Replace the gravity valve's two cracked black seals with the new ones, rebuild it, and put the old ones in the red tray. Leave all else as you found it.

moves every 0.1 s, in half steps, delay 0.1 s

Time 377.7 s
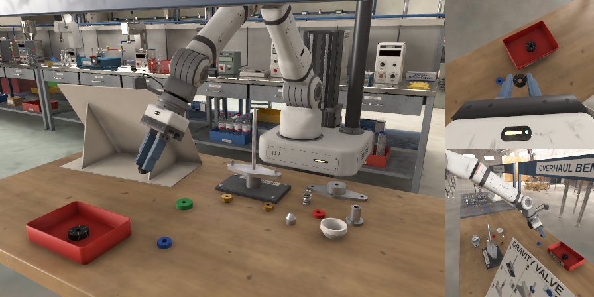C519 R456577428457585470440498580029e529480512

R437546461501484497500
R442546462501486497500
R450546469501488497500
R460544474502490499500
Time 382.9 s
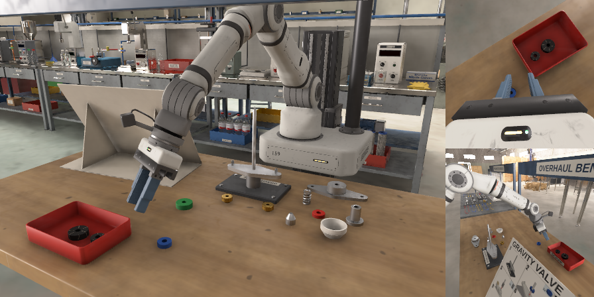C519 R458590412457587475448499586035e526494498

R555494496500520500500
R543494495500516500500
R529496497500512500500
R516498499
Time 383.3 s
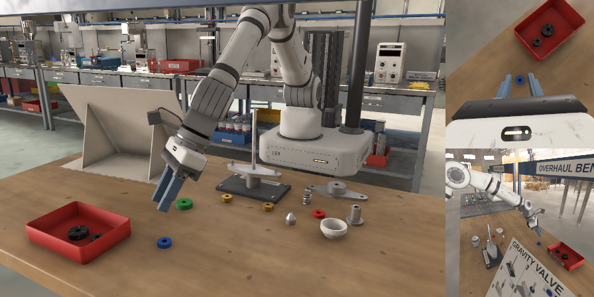C519 R469589411454587481461499592035e533491496

hold
hold
hold
R500510500499504503508
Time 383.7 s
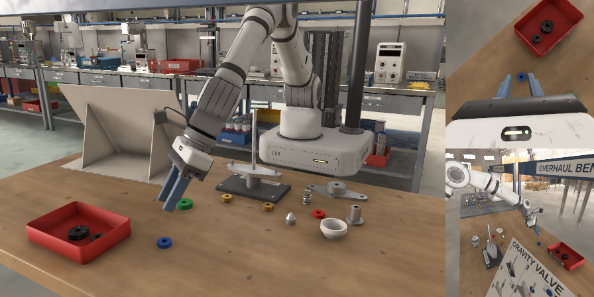C519 R471589411453587483464499593035e534491496

R501520502498510508500
R503534501497514514500
R504540499495516518500
R506546501494518519500
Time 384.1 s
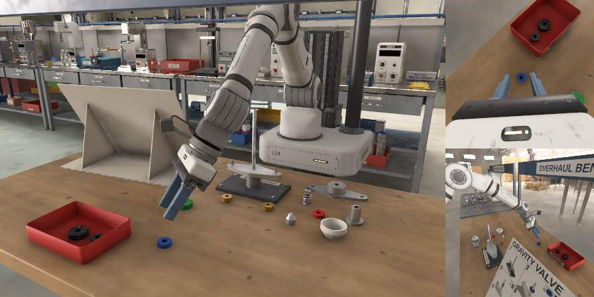C519 R471594411446583485471498596043e535493494

R506544501494518519500
R503536501495516518500
R502524499496512512500
R501512502497506507500
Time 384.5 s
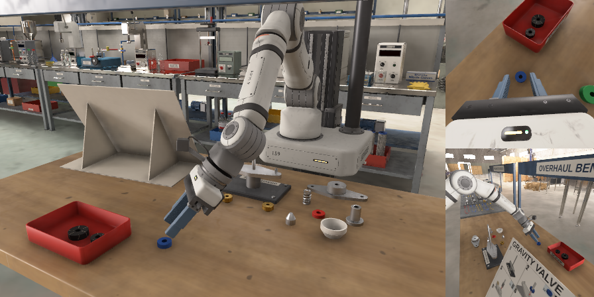C519 R472602411434575489483499598043e538499488

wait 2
R500500500
hold
R497502499
R494506499
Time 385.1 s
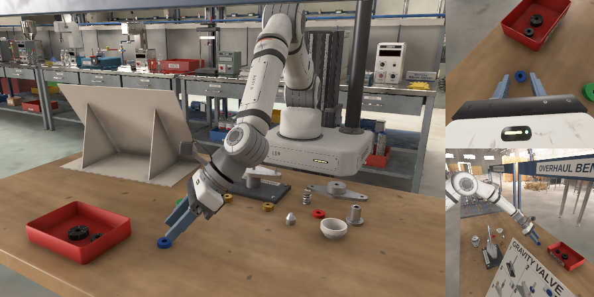C519 R472603411433573490484500599043e538501487

R490510500
R487512499
R487512499
R487514499
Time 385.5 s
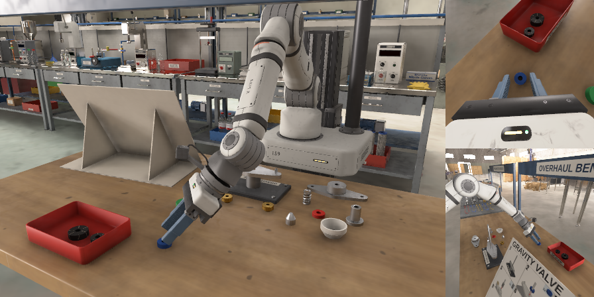C519 R470605411433574490484500599043e537502486

R489514498
R490512500
R494508499
R497506499
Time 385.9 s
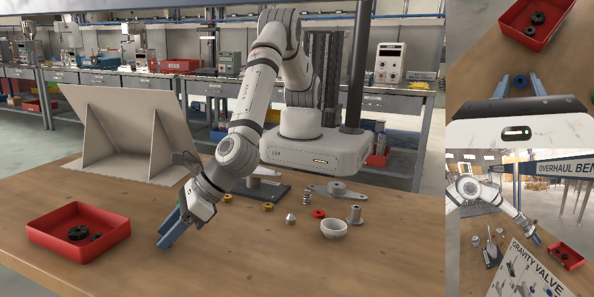C519 R467608411433574490484500599043e535505485

hold
R498502501
hold
hold
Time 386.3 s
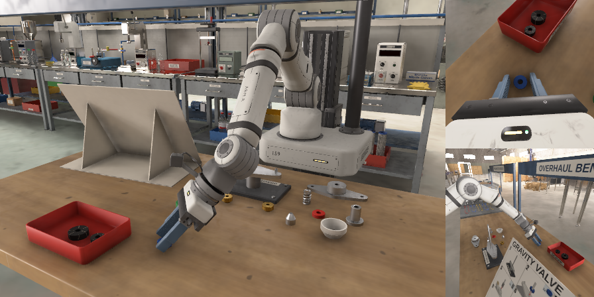C519 R467609411433573490484500599043e535506485

hold
R500500500500500500497
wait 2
R500500500500500500497
hold
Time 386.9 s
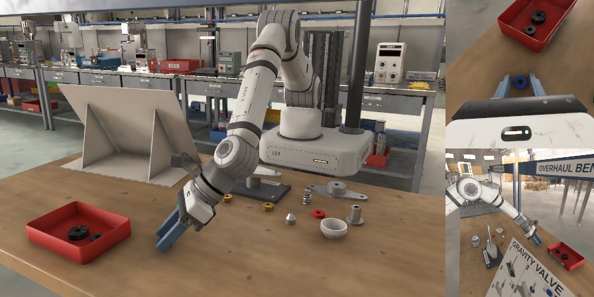C519 R467609411433574490484500599040e535506485

R500500500500500500497
hold
R501498502500500500497
hold
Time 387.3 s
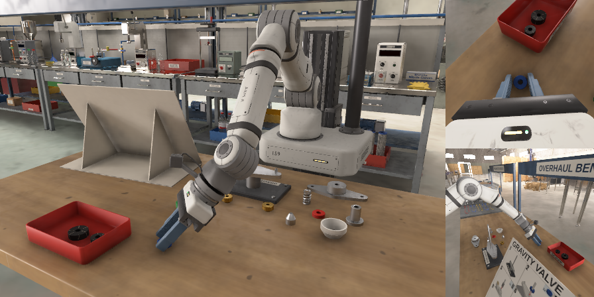C519 R467609410433574490484500599034e535506485

R500500500500500500497
hold
R500500500500500500497
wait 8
R500492500
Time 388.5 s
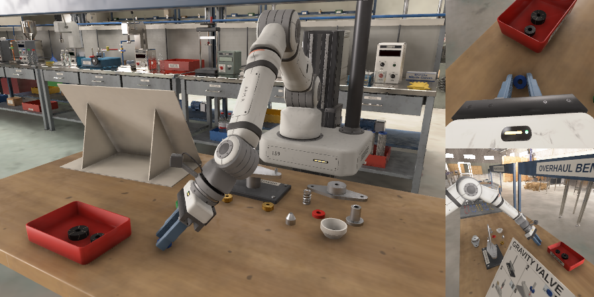C519 R467609411433573490484500599029e535506485

R500484500
R500472500
R501466502
R502456503
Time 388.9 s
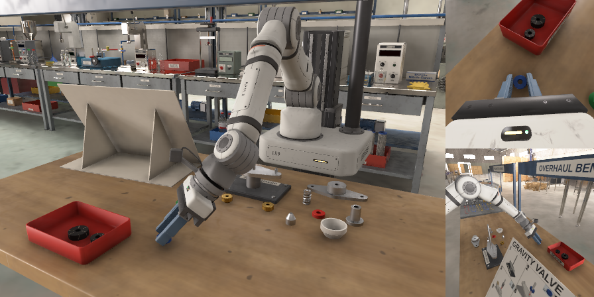C519 R467605410433574490484500599029e535504485

R506450508
R513442515
R523438526
R532434536
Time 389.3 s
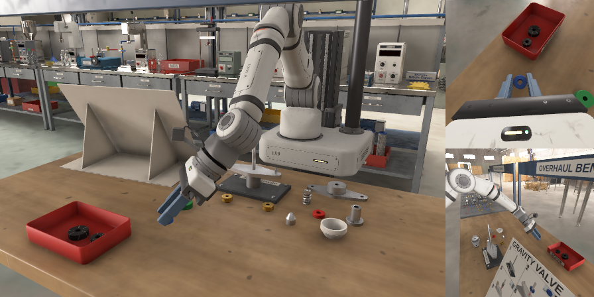C519 R469595413433574489484500599029e537497490

R537432543
R539432546
R540432548
R540434548
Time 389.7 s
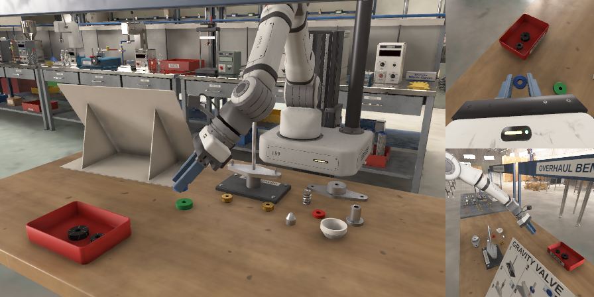C519 R475582420433573489484500599029e543484499

R540434548
R539434549
R539434549
R539434546
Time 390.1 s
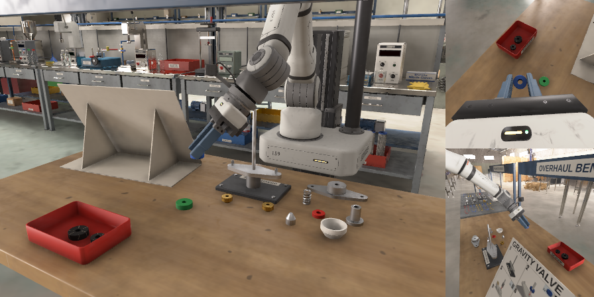C519 R485567432433573489484500599029e549473512

R539434546
R540434548
R540434550
R542442554
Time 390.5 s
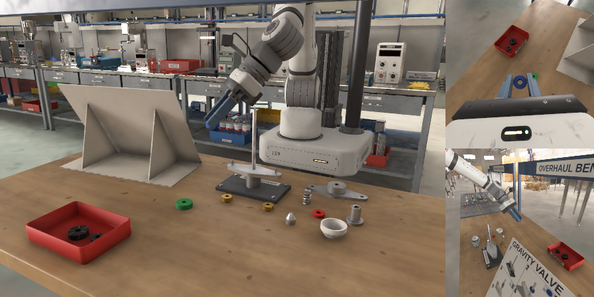C519 R493553442433573489484500599029e556464526

R545454559
R549470564
R552482568
R552490571
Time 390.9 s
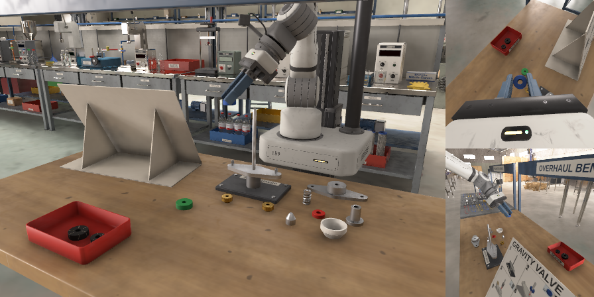C519 R503544455433573489484500599029e562458541

R551496574
R550498572
R548500569
R539506556
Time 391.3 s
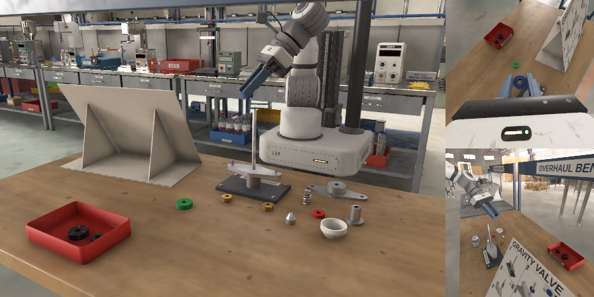C519 R513543470433573489484500599029e567455557

R528514541
R515520521
R507520507
R502516499
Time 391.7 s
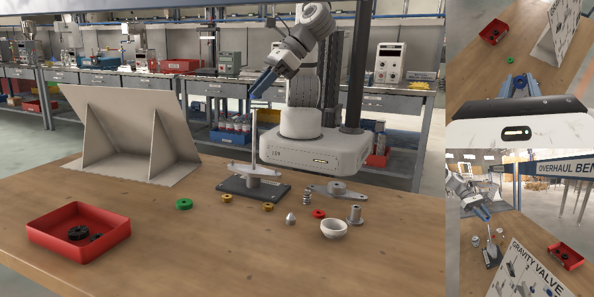C519 R518546477433573489484500599029e568455565

R500512500
R500508500
hold
hold
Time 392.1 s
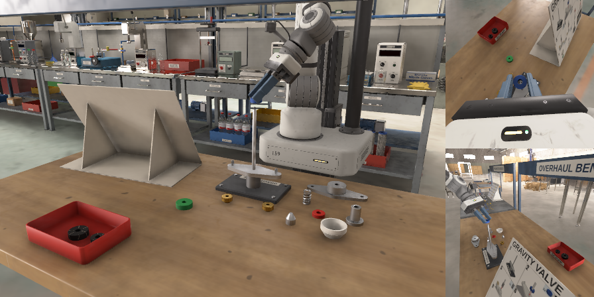C519 R518548478433573490484500599029e568455564

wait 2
R500502500
R500504500
R500504500
R500504500
